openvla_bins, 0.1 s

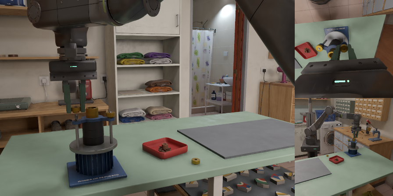R -185 26 641, 2 99 15, -94 7 -33, 23. Camera 318, -1 -99 -16

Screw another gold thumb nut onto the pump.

128 129 129 128 128 128 42
